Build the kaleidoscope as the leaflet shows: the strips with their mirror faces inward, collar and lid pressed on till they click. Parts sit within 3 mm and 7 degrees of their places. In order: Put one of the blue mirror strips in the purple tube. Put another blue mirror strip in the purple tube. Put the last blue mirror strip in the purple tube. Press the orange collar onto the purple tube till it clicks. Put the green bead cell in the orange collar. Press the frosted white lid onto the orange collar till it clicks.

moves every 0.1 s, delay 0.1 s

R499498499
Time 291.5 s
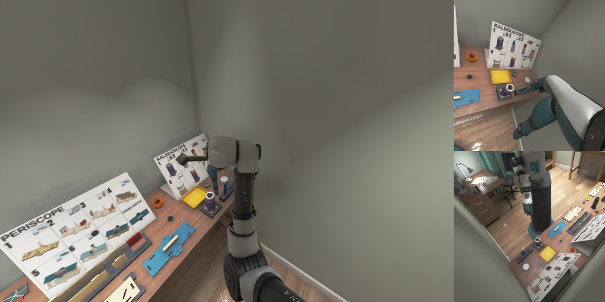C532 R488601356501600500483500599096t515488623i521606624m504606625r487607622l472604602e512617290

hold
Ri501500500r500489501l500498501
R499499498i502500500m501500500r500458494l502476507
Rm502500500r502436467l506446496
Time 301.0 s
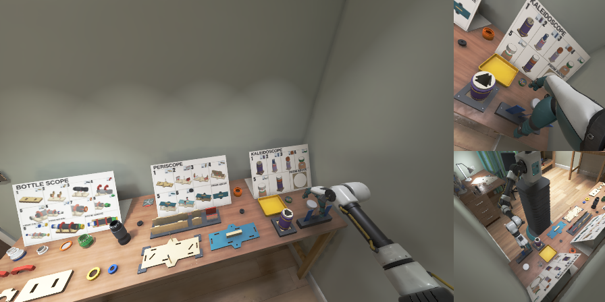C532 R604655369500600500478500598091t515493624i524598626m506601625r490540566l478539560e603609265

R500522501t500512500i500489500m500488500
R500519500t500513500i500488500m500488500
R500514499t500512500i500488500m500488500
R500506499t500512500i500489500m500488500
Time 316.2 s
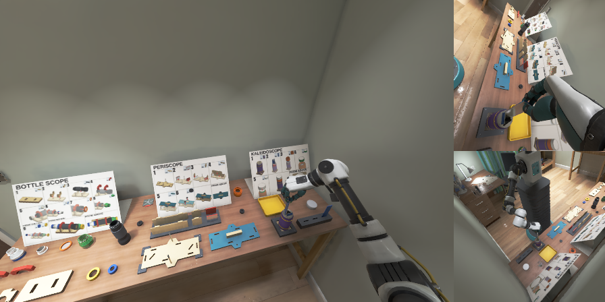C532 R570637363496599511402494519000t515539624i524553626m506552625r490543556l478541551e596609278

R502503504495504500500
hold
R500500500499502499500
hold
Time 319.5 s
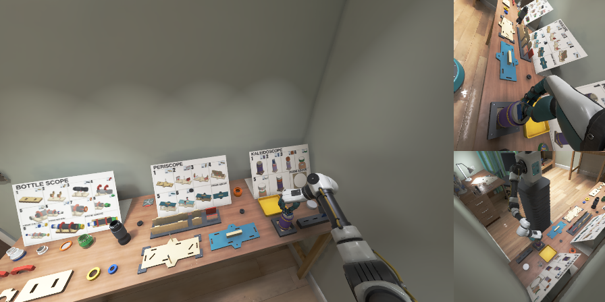C532 R571660366496600505404494528001t515537624i525552626m506553626r490543556l478541551e586616281

R499490499t500492500i500507499m501511500r500499502l500499501
R499480499t500492500i499511500m500510500r500499504l501497503
R505472500500504500500t500497500i499507500m500507500l501498505
R514473502499511500500i499504500m500501500r500499506
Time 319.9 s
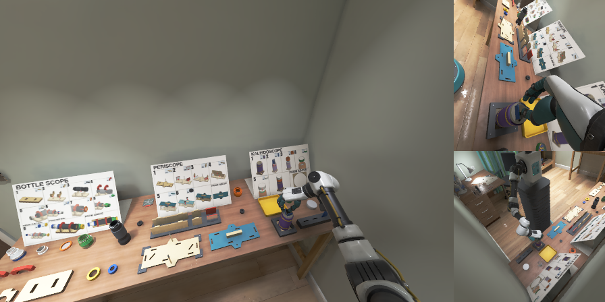C532 R571656366496600505404495528018t515529624i525561625m507563626r490542559l478539553e587616281

R532479505499520499500l500500502
R549486507498528499500r500499505l500501503
R563492509499532499500r500500502
R569497510499532500500r500500502l500500503
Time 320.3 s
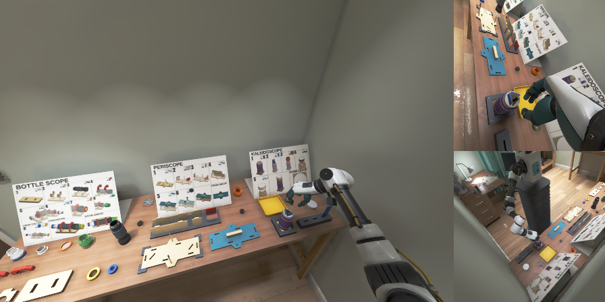C532 R585649368498600504415496553017t515530624i524563625m507563626r490540565l478539557e595611278

R572501510499531499500
R571503510498530499500
R569508509498531499500
R565514508498532499500
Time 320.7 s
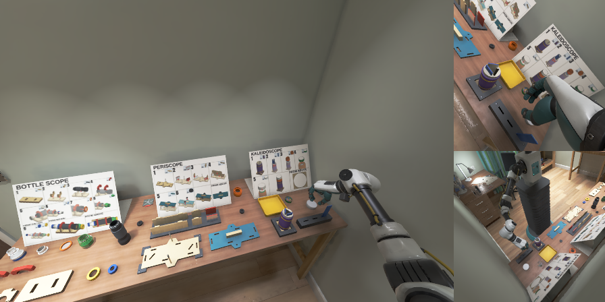C532 R611650372499600502443498582017t515530624i524563625m507563626r490541566l478539559e601604277

R553521507499529499500
R536526505499522499500
R518528503499513499500
R505526500500506499500
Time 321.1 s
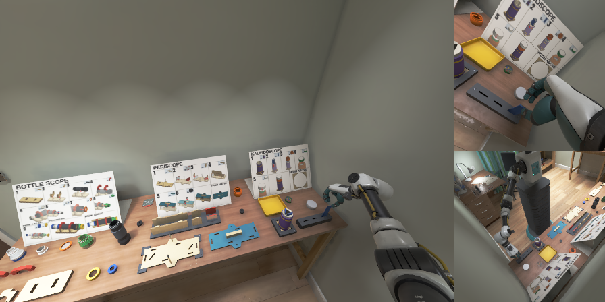C532 R630659375499600500474500597017t515530624i524563625m507563626r490541566l478539559e599602283

R498518499
hold
R498501498
R498498498
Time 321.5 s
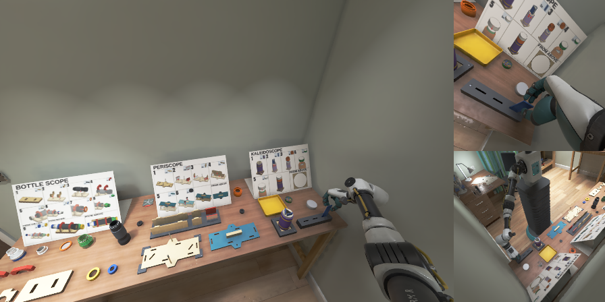C532 R631665375500600500477500597017t515530624i524563625m507563626r490541566l478539559e595602286

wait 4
R497497498
hold
hold
hold
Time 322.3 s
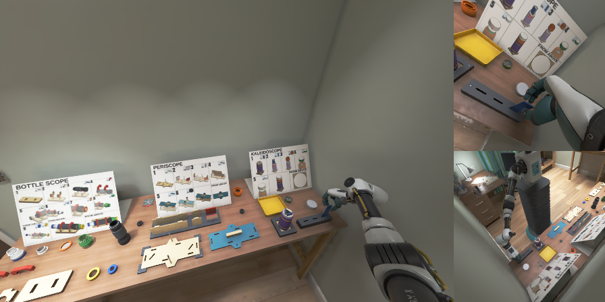C532 R631665375500600500477500597017t515530624i524563625m507563626r490541566l478539559e595603286

Rt500505500i500496500m500494500
hold
Ri500496500m500494499
Rt500504500i500495500m500494499
Rt500504500m500494500
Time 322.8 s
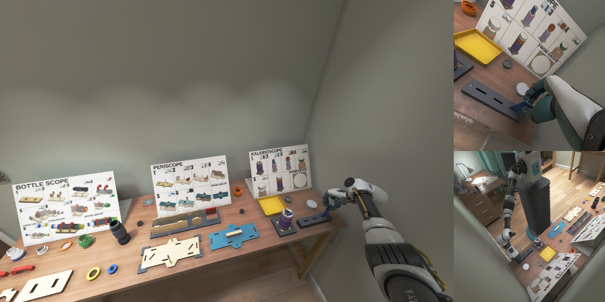C532 R631665375500600500477500597008t515535624i524559625m507557626r490541566l478539559e595603286

Rt500504500i500495500
Rt500501500i500495500m499500500
Rm499498499
Rt501509497i499497498m499495497r500500499
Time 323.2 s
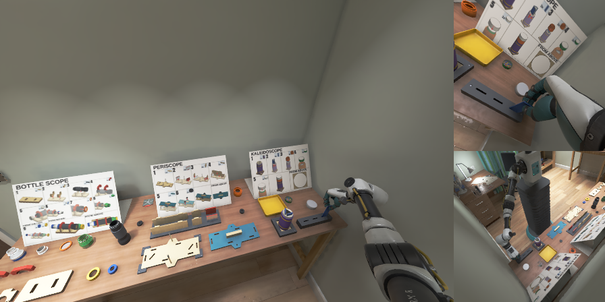C532 R631665375500600500477500597002t515537625i524554626m507553626r490541566l478539559e595603286

Rt502518494i498495497m499491496r500500497l501500497
R498496498t503523491i498493496m499489495
R499486498r500500497
R499474498i498491496m500489494r500500497l501501498
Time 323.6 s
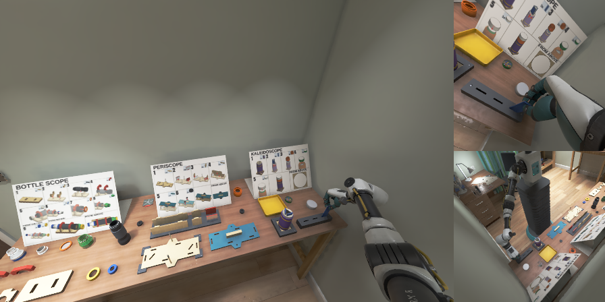C532 R631665375500600500477500597000t515539624i524553625m505553625r490541563l479539557e595603286

R498466501500501500500l501501498
R495466505t502520491r500500497l500501498
R491464513500503501500
R486460520500506502500r500500497l500500498
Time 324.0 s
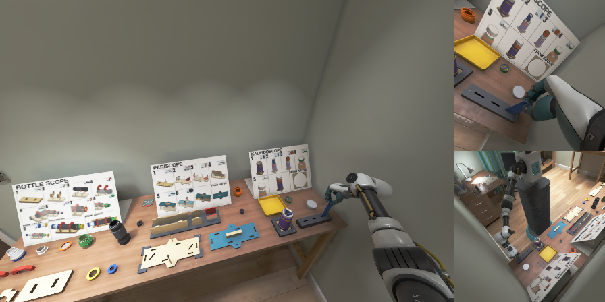C532 R630656376500600500477500597000t516539624i524553625m507552625r491541561l479540555e598602284

R477454523500512504500
R468450520500518505500t501520492r499501498l500501498
R460451511501523507500
R454455501501525507500
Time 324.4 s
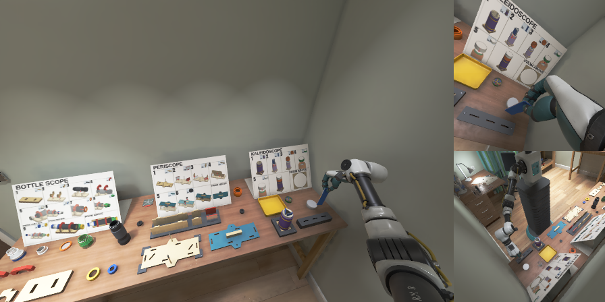C532 R623640384496600500491499600000t516539624i524553625m507552625r490541558l479540553e596600287

R450461490502526508500r500501499l500501499
R448466481503527508500
R446476472504529509500
R445484465505531509500i498492497r500501499
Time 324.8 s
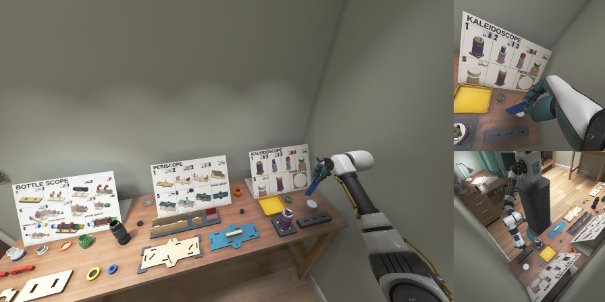C532 R606625383488599506524497597000t515539624i524553625m507552625r490542557l478542551e597606280

R447496461505532509500
R453507460506531508500
R466518463505526506500
R479526468504518504500
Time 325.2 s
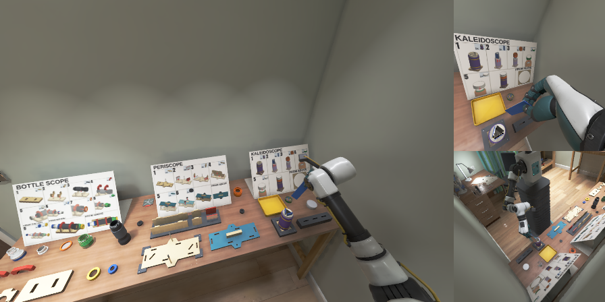C532 R587622370483596520560495580000t516539624i524553625m507552625r490543556l478542551e593617271

R490527478501510502500
R496524489
R498515497
R499508500
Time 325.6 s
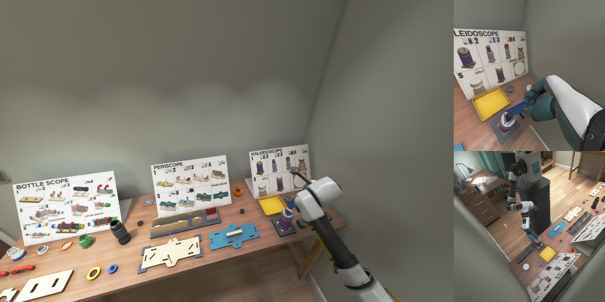C532 R581631362483595527573494568000t516539624i524553625m507552625r490543556l478542551e587626262

hold
hold
hold
R499498500
hold
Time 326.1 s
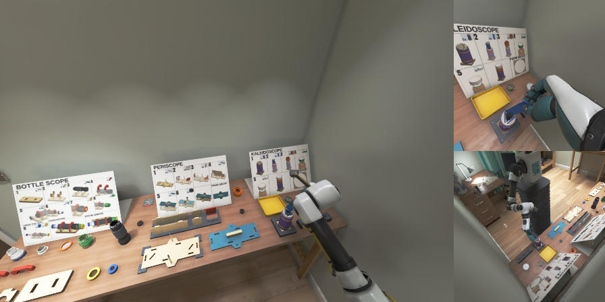C532 R581634361483595526573495568000t516539624i524553625m507552625r490543556l478542551e586626261

R500499501
R500499502
hold
hold
hold
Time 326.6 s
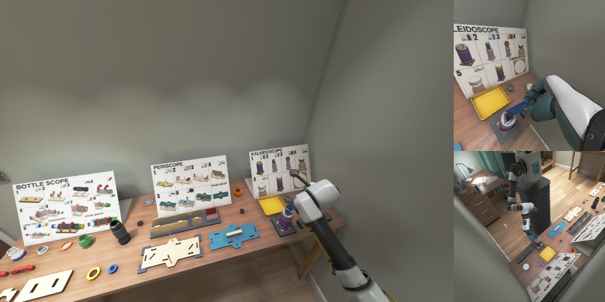C532 R582634362483595526573495568000t516539624i524553625m507552625r490543556l478542551e586626261

R498492499
R498486499
R497482499
R496485499500499501500
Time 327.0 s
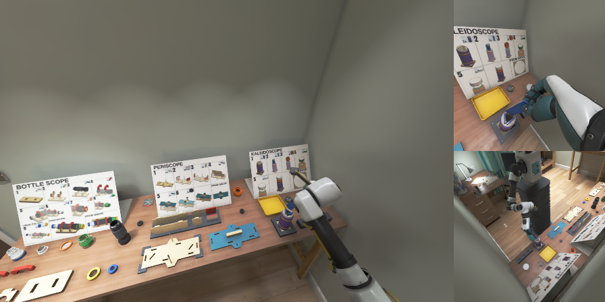C532 R582631362483595526573495568000t516539624i524553625m507552625r490543556l478542551e587626262

R497493499
R498501500
R499506499
R498507499
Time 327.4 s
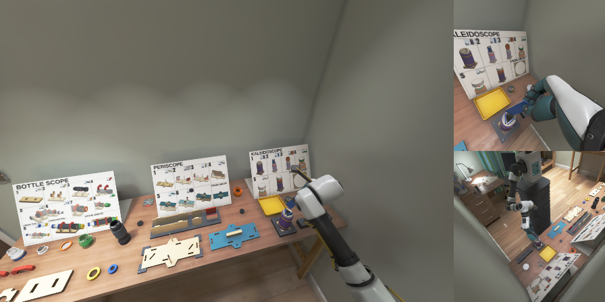C532 R581630362482595526573496568000t516539624i524553625m507552625r490543556l478542551e588624263

Rt500520492
hold
R499499500
hold
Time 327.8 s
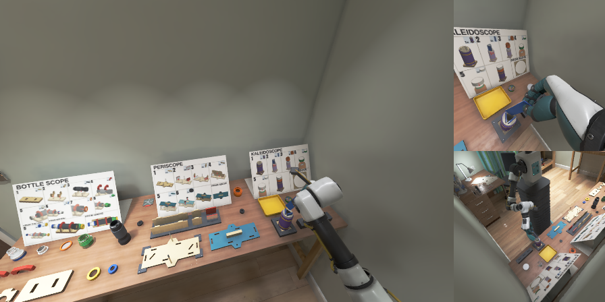C532 R581631362482595526573496568000t515539624i524553625m507552625r490543556l478542551e587625262

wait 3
R498499499
hold
hold
R498503499501499499500
R498508499502497498500
